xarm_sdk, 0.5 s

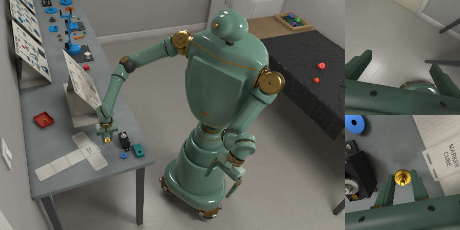R 498 -375 47, 1 0 -100, 86 -50 1, 29. L 504 272 263, 46 -12 -88, -25 -97 0, 110. Base. Camera 1190 431 1280, -61 -37 -70, -58 81 9
right.set_servo_cartesian([497.6, -374.6, 47.0, 179.5, 0.0, 59.7])
right.set_gripper_position(227)
left.set_servo_cartesian([504.1, 272.1, 263.0, -179.9, -28.1, -14.7])
left.set_gripper_position(850)
base.move(0.0, 0.0, 0.0)

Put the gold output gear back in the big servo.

right.set_servo_cartesian([453.5, -312.1, 95.7, 179.9, -0.1, 59.7])
right.set_gripper_position(5)
left.set_servo_cartesian([503.7, 272.1, 263.2, -179.9, -28.1, -14.6])
base.move(0.2, 0.2, 0.0)
